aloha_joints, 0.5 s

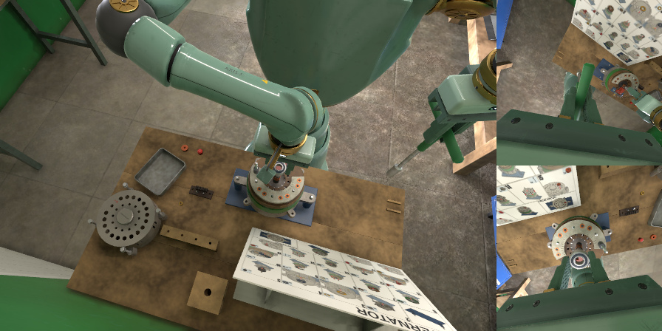R joints 102 16 -103 104 -115 93 -121, 406 -22 993, 0 0 -100, 1 -100 0, 34. L joints 145 51 -118 124 152 -102 116, 359 219 1172, 0 0 -100, 34 -94 0, 14. Torso joints 359. Base. Camera 675 -20 1574, -40 -11 -91, -28 96 0
[2.522, 0.891, -2.055, 2.168, 2.655, -1.781, 2.027, 0.13, 1.776, 0.281, -1.804, 1.821, -2.006, 1.615, -2.113, 0.31, 0.359, 0.000, 0.000, 0.000]

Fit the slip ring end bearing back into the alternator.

[2.523, 0.891, -2.054, 2.168, 2.657, -1.782, 2.027, 0.00, 1.731, 0.274, -1.832, 1.825, -2.045, 1.575, -2.075, 0.23, 0.359, 0.000, 0.000, 0.000]
